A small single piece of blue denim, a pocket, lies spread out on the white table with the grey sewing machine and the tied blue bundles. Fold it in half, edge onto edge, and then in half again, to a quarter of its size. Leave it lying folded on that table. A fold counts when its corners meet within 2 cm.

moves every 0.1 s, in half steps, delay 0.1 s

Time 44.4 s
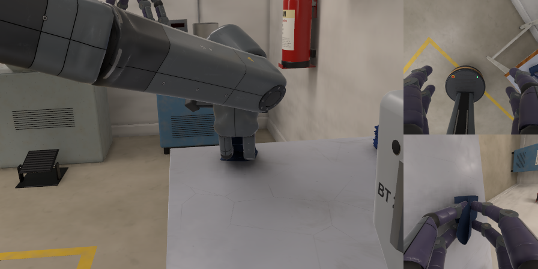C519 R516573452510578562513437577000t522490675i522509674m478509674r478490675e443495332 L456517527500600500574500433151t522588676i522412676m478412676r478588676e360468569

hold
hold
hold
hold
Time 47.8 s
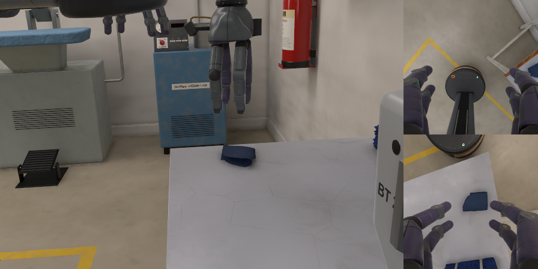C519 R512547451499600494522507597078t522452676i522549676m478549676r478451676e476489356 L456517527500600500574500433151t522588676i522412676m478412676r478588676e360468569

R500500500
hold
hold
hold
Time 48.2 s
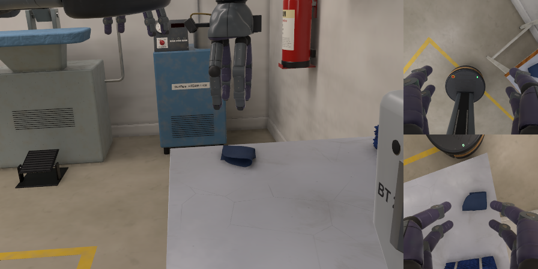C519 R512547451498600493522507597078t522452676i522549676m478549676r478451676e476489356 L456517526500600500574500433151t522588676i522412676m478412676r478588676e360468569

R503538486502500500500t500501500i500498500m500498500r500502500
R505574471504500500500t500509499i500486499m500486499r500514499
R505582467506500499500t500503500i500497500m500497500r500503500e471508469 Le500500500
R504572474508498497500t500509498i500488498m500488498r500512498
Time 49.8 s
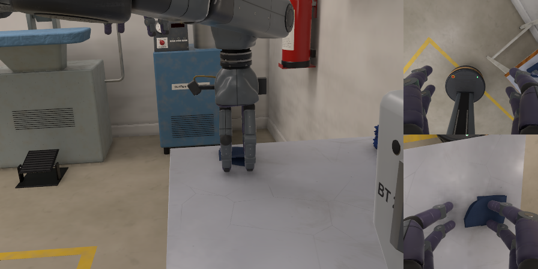C519 R514575444500600501501499600069t522456676i522544676m478544676r478456676e470490349 L456517527500600500574500433151t522588676i522412676m478412676r478588676e360468569

R500502498498412500500
R500502498498410500500
R500502498498410500500e502504500
R498502500498410500500
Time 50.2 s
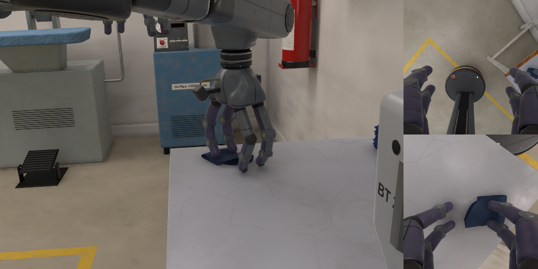C519 R514575444500600500439500579069t522456676i522544676m478544676r478456676e470489349 L456517527500600500574500433151t522588676i522412676m478412676r478588676e360468569

R500502500500410500500
R500502500500410500500
R500502498500410498500
R498502498498410498500m500501501
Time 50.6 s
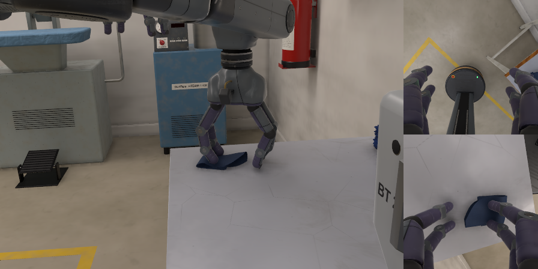C519 R514575444500600501401500515069t522456676i522544676m478544676r478456676e470489349 L456517527500600500574500433151t522588676i522412676m478412676r478588676e360468569

R498502498498410498500e500506500 Le502500500
R500502500500410500500i500499501
R502502500500410500500
R500502498500410498500
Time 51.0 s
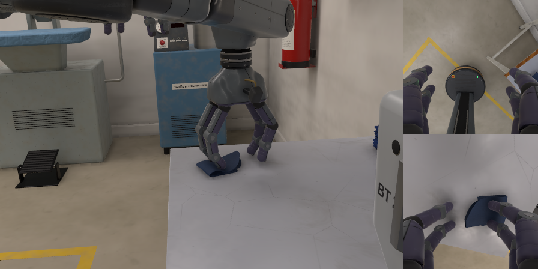C519 R514575444499600500414499450069t522456676i522544676m478544676r478456676e470490350 L456517527500600500574500433151t522588676i522412676m478412676r478588676e360468569

R500502500500412498500m500501500
R500504500500412500500
R500502500500410500500
R502502500502412500500
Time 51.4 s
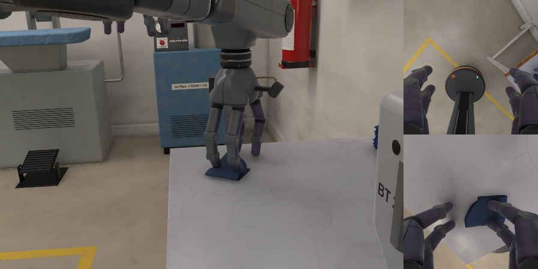C519 R513575444499600499464499407069t522456676i522544676m478544676r478456676e470489350 L456517527500600500574500433151t522588676i522412676m478412676r478588676e360468569

R502502500502430500500e497504494
R500502504502450498500i500499500
R499502528502472500500
R499502552i500499499
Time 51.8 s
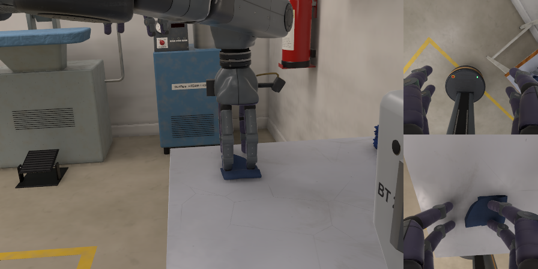C519 R514575445500600500502500400069t522456676i522544676m478545676r478456676e470490350 L456517526500600500574500433151t522588676i522412676m478412676r478588676e360469569

R498504566m500500499
R498502566m500499499
R496502567
R498502560m500499500
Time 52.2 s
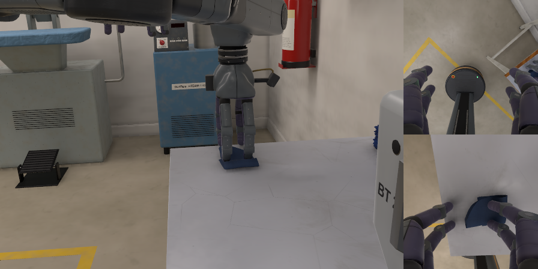C519 R513575460500600500504500400069t522456676i522544675m478545675r478456676e480492361 L456517527500600500574500433151t522588676i522412676m478412676r478588676e360469569

R498500538
R499500514
Ri500499501
Rm500499501
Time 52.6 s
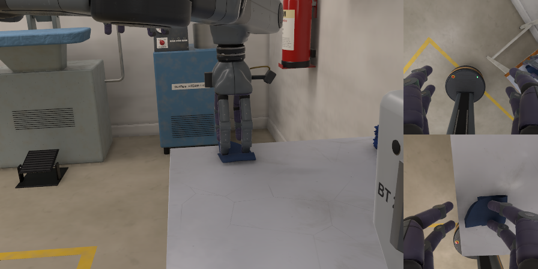C519 R513575465500600500503500400069t522456676i522544675m478544675r478456676e483493365 L456517527500600500574500433151t522588676i522412676m478412676r478588676e360469569

R500502504498500500500e507494505
R500508516488500499500e526496538
R499512528476500498500r500501500
R499514530468500499500t500504499i500494499m500494499r500506499
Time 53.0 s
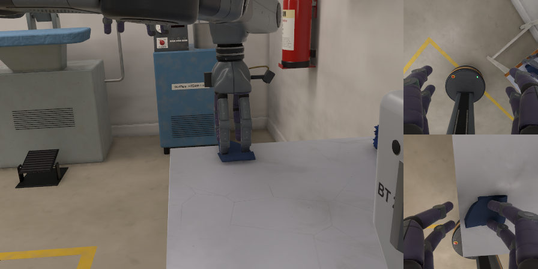C519 R513576467500600493504493400069t522456676i522544676m478544676r478456676e485492368 L456517526500600500574500433151t522588676i522412676m478412676r478588676e360468569

R499516530466500499500t500503500i500496500m500496500r500503500
R498514526468500497500t500501500i500499500m500499500r500501500
R498512522472500497500t500503500i500494500m500495500r500505500
R500508516478500498500t500503500i500497500m500496500r500503500
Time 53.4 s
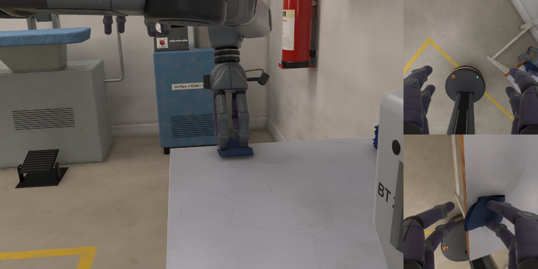C519 R513579472501595469503469405065t522459676i522543676m478541676r478460676e493494388 L456517527500600500574500433151t522588676i522412676m478412676r478588676e360468569

R499504510482500500500t500505500i500495500m500495500r500505500
R500502504488500499500t500505500i500495500m500495500r500504500
R500500502492500499500t500505500i500495500m500495500r500505500
R500498498t500505500i500495500m500495500r500505500
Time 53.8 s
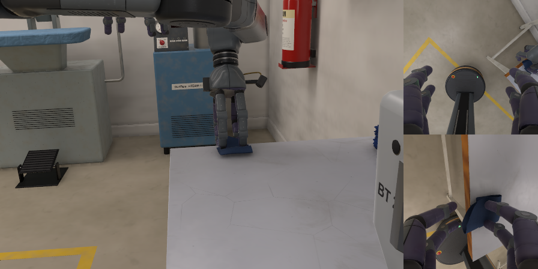C519 R513579473501591458503458410053t522465676i522537676m478536676r478465676e496495399 L456517527500600500574500433151t522588676i522412676m478412676r478588676e360468569

R499498494498500500500t500504500i500495500m500495500r500504500
R499498494500500500500t500504500i500495500m500495500r500504500
R499496494504500500500t500504500i500495500m500495500r500504500
R499494494512500501500t500504500i500495500m500495500r500504500
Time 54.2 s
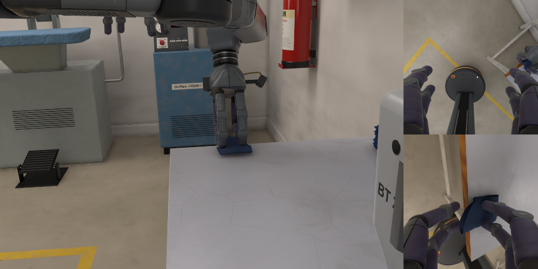C519 R513579472501590457503457410042t522470676i522532676m478531676r478470676e496495399 L456517527500600500574500433151t522588676i522412676m478412676r478588676e360468569

R499492492518500502500t500504500i500495500m500495500r500504500
R501490492526500504500t500504500i500495500m500494500r500504500
R501490492533500507500t500504501i500494500m500495500r500504501
R501490492533502511500t500501500i500498499m500498499r500501500
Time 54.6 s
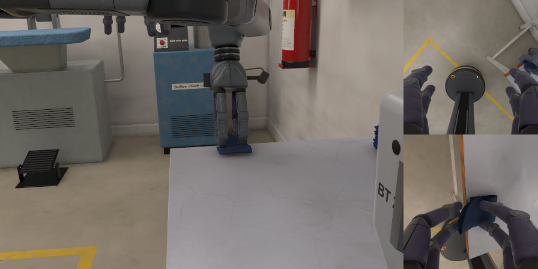C519 R513577471499597475504475403031t522476676i522526676m478524676r478476676e493494386 L456517527500600500574500433151t522588676i522412676m478412676r478588676e360468569

R501490492534502515500t500504499i500492498m500493498r500506498
R503492494534502515500t500508497i500488496m500488496r500511496
R503492494531504513500t500509497i500487496m500487496r500512496
R501496492523504508500r500509498
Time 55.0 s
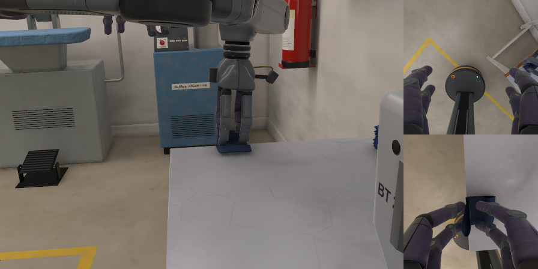C519 R513575471490599496504496400016t522482674i522517673m478515673r478484673e488494375 L456517527500600500574500433151t522588676i522412676m478412676r478588676e360468569

R501496492514502503500t500504499i500495499m500495499r500505499
R502498496508500501500i500497500m500497500r500503500
Rt500502500i500497500m500497500r500503500
Rt500501501i500499501m500498500r500502500
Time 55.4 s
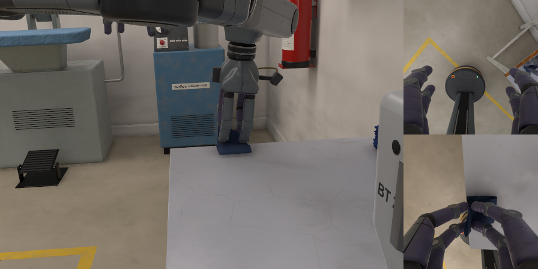C519 R513575470488599506503506400004t522488673i522510672m478510672r478489672e485493368 L456517527500600500574500433151t522588676i522412676m478412676r478588676e360468569

Rt500499502i500502502m500500501r500500501
Ri500503502m500501501r500499501
Rm500502501r500499501
Ri500502501m500502501r500499501
hold
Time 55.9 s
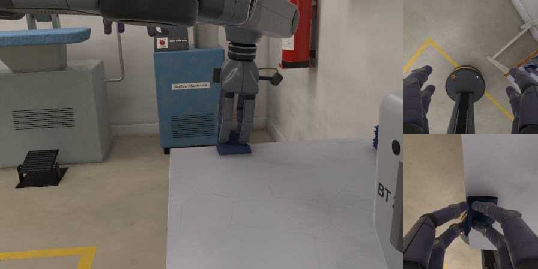C519 R513575470488599506503506400006t522487675i522512674m478511674r478488674e485493368 L456517527500600500574500433151t522588676i522412676m478412676r478588676e360468569

Rt500499501i500502501m500502501r500499501
Ri500502501r500499501
hold
Rm500501501r500499500
hold
R496498500495500490500
R494494503490500477500t500499500i500502501m500502500r500498500
R494492503490500479500t500494500i500507501m500507500r500493500
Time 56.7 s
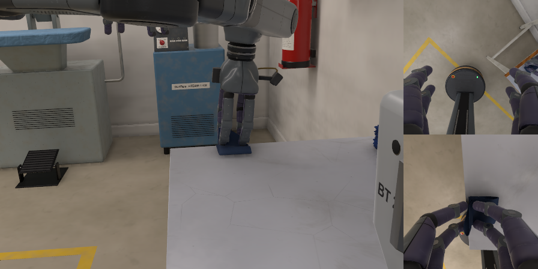C519 R513575470490599504503505400009t522486676i522514675m478514675r478486675e485493368 L456517526500600500574500433151t522588676i522412676m478412676r478588676e360468569

Rt500493501r500493501
Rm500505501
R502502498500500500500t500498500
Ri500501500
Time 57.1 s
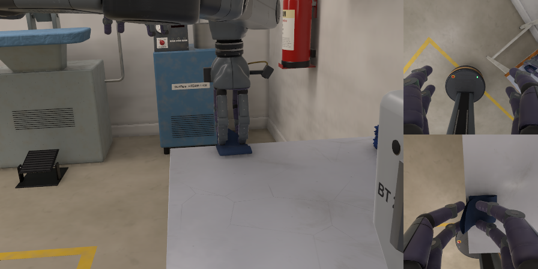C519 R513574470500600500503500400022t522479676i522520676m478520676r478480676e485493369 L456517527500600500574500433151t522588676i522412676m478412676r478588676e360468569

R498500498
R500504496510500499500
R501508492522500500500
R500506482520500502500
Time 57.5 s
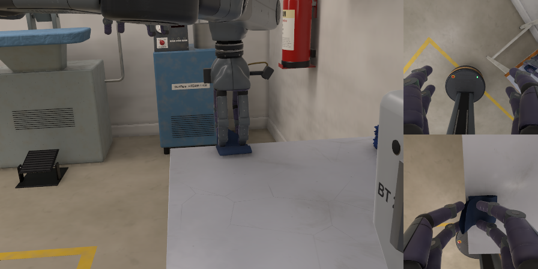C519 R513575469500600505503505400023t522479676i522521676m478521676r478479676e482492364 L456517527500600500574500433151t522588676i522412676m478412676r478588676e360468569

R500502474510500501500m500501500
R501504464
R500504456
R502502454m500503501
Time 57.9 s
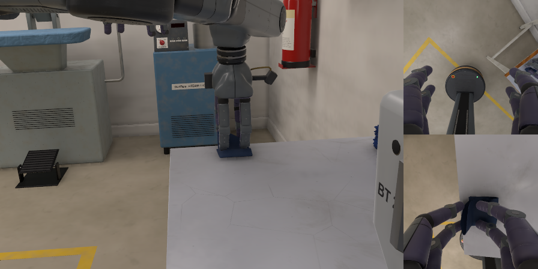C519 R513575463500599512503512401022t522479676i522520675m478519675r478479676e476491356 L456517527500600500574500433151t522588676i522412676m478412676r478588676e360468569

R500502460t500501500i500500501m500501501r500502500
R501502472502500500500t500508497i500490497m500491497r500512496
R501502486504500500500t500519492i500474488m500474488r500528487
R499502492t500529486i500461478m500461478r500540477
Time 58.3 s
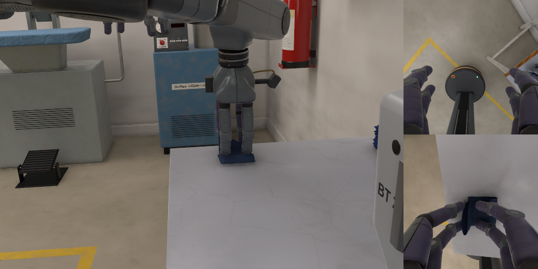C519 R513575456500599513503513401017t522481675i522517675m478517675r478483675e472490352 L456517526500600500574500433151t522588676i522412676m478412676r478588676e360468569

R499500492t500524488i500468481m500466480r500534480
hold
Ri500472484m500467481
Rt500521489i500475486m500468482r500531482
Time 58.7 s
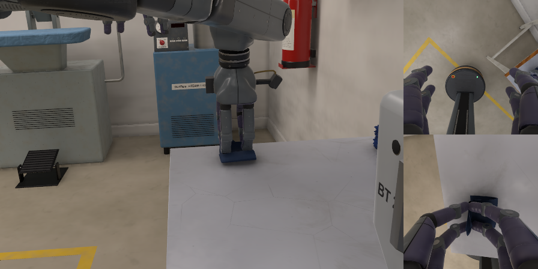C519 R513575455500599514504514401000t522490672i522505669m478509672r478491672e471489351 L456517526500600500574500433151t522588676i522412676m478412676r478588676e360468569

Rt500519490i500479489m500471485r500529485
Rt500516492i500484492m500476488r500524488
R500500500t500513494i500487495m500480491r500521491
Rt500511495i500490496m500483492r500518492
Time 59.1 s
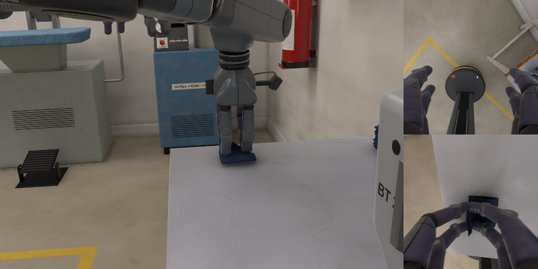C519 R513575455500599514503514401000t522490673i522503670m478509673r478491673e471489350 L456517527500600500574500433151t522588676i522412676m478412676r478588676e360468569

R500494498498500500500t500509497i500493498m500485494r500515494
R500478496492500501500t500508497i500494499m500487495r500513495
R499466494486500499500t500507497i500495499m500488495r500512495
R499464492484500500500t500507497m500488495r500512495
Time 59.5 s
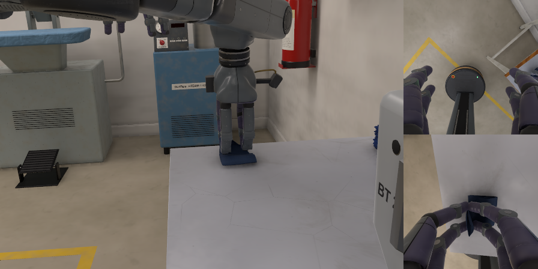C519 R513573454500599512503512401000t522490674i522504671m478509674r478491674e471489351 L456517527500600500574500433151t522588676i522412676m478412676r478588676e360468569

R501468488484500500500i500496499m500489496r500511496
R500472482480500500500t500506498r500510496
R502474474476500500500m500490496
R501476468476500500500
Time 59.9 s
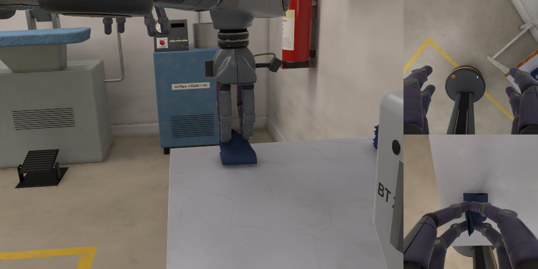C519 R513566451500600499503499400000t522490674i522505672m478510674r478491674e474489354 L456517527500600500574500433151t522588676i522412676m478412676r478588676e360468569

R501482472480500500500r500510496
R500492484
R500498496m500490496
hold
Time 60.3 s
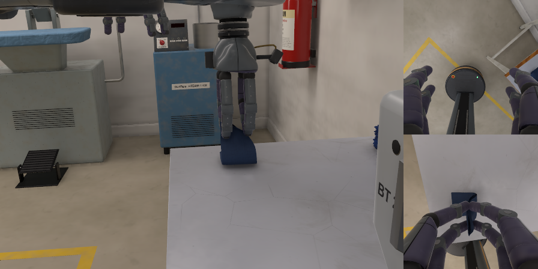C519 R514562445500599486503486401000t522490675i522505672m478510674r478491674e476490355 L456517527500600500574500433151t522588676i522412676m478412676r478588676e360468569

R500500500498500498500
R500500500
R498500500500500500500
Ri500496498
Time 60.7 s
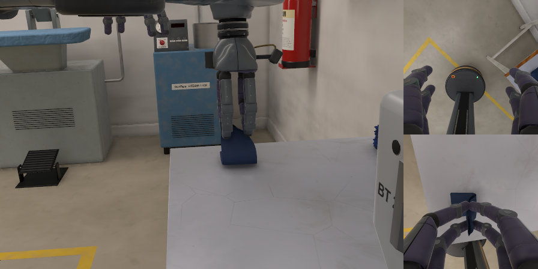C519 R514562445501599485503485401000t522490675i522505673m478510674r478491674e476490356 L456517527500600500574500433151t522588676i522412676m478412676r478588676e360468569

R500500500
R500500502
R499502508490500499500
R500504516476502500500
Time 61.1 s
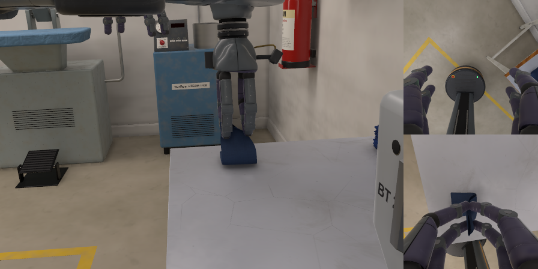C519 R514562445501599484503484401000t522490674i522505673m478510674r478491674e476490356 L456517527500600500574500433151t522588676i522412676m478412676r478588676e360468569

R500508522470502501500
R500510522470502499500
R498510520470502497500e543508572
R498510518468502499500
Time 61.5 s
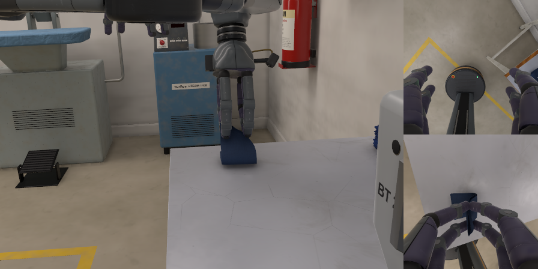C519 R513565449500592461501461408000t522491674i522506673m478510674r478491674e487493373 L456517527500600500574500433151t522588676i522412676m478412676r478588676e360468569

R500512520470502499500
R500520520474502498500
R502522518476502500500e522502562
R499520514478504500500e520484564
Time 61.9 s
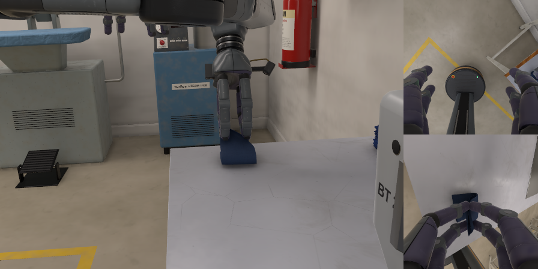C519 R514568452499582442500442418000t522491674i522506673m478510674r478491674e493494388 L456517527500600500574500433151t522588676i522412676m478412676r478588676e360468569

R501516512484504500500e515480553
R501514510492502499500
R501514506
R500514504500502500500
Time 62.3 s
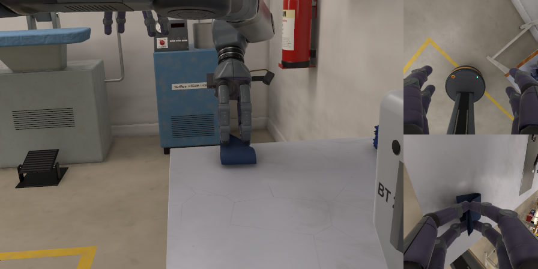C519 R514571454498577436498436423000t522491674i522506673m478510674r478491674e496492396 L456517527500600500574500433151t522588676i522412676m478412676r478588676e360468569

R500510502
hold
hold
hold
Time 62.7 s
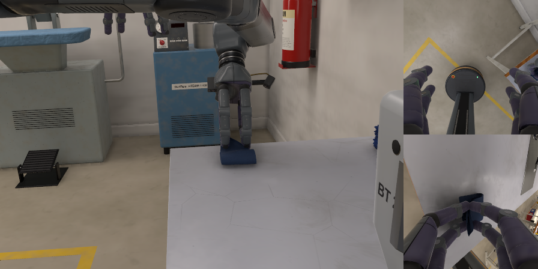C519 R514573455498577436497436423000t522491674i522506673m478510674r478491674e496493397 L456517527500600500574500433151t522588676i522412676m478412676r478588676e360468569

R501496494512502499500
R501494490526502498500
R501494486530502497500
R499496486530502499500
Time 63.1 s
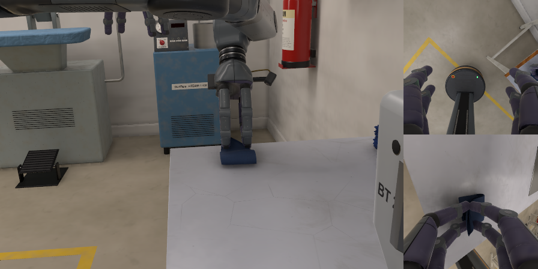C519 R514572454498584446496446416000t522491674i522506673m478510674r478491674e494492390 L456517527500600500574500433151t522588676i522412676m478412676r478588676e360468569

R499496488532504499500
R501498488532504499500
R501500488530502499500
R499504488530500499500
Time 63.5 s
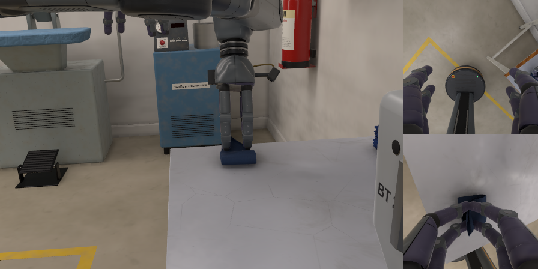C519 R514572452498594467493467406000t522491674i522506673m478510674r478490674e488492375 L456517527500600500574500433151t522588676i522412676m478412676r478588676e360468569

R499506490530500499500
R501506490530500499500
R501508490532500499500
R499510492530500499500
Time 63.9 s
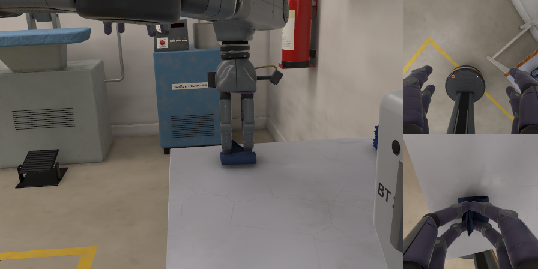C519 R514574450499599489493489401000t522491674i522506673m478509674r478490674e480492361 L456517527500600500574500433151t522588676i522412676m478412676r478588676e360468569

R500506496518500498500
R500502498
hold
hold
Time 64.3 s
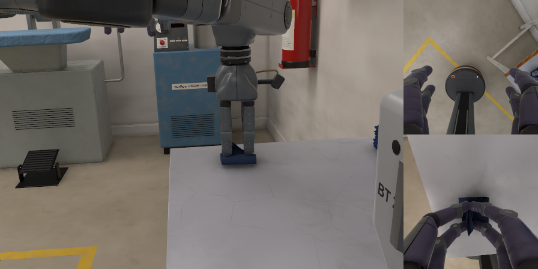C519 R514575450500600500493500400000t522492674i522506673m478509674r478490674e474491353 L456517527500600500574500433151t522588676i522412676m478412676r478588676e360468569

R500500500516500500500
R500500500530500499500t500501499i500498500m500494498r500506498
R500500498528500497500t500497501i500504502m500501500r500499500
R498498500520500498500t500493502i500510503m500507502r500493502
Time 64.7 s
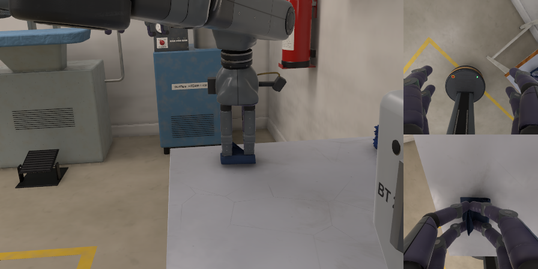C519 R514575450501599515493515401000t522490674i522507674m478510675r478490675e467491347 L456517526500600500574500433151t522588676i522412676m478412676r478588676e360468569

R499500506t500492501i500511502m500509501r500492501
R501500508500500500500t500495501
R501502506494500501500t500495500i500509501m500509501r500494500
R501502506494500501500t500496500i500509501m500509501
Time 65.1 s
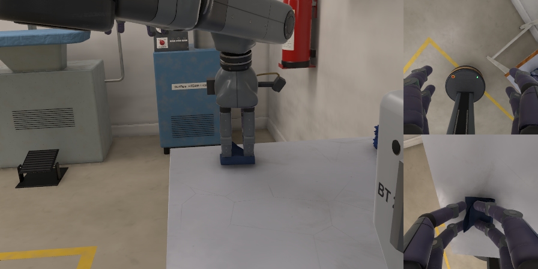C519 R514574452501598518494518402015t522483676i522516675m478517675r478483676e466491346 L456517527500600500574500433151t522588676i522412676m478412676r478588676e360468569

R501500508494500501500t500495500i500510501m500510501r500495500
R501500506t500496500i500509500m500508500r500496500
R501500508496500500500t500495500i500509500m500509500r500495500
R501500508494500501500t500495500i500508500m500508500r500495500
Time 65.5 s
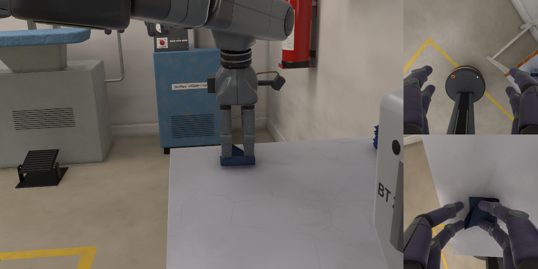C519 R514574453501599514493514401030t522477676i522526676m478527676r478477676e469491349 L456517527500600500574500433151t522588676i522412676m478412676r478588676e360468569

R501502508494500501500t500495500i500508500m500508500r500495500
R501502508496500500500t500495500i500508500m500507500r500494500
R501500506496500500500t500496500m500506500
R501502506494500499500t500495500i500507500m500506500r500494500
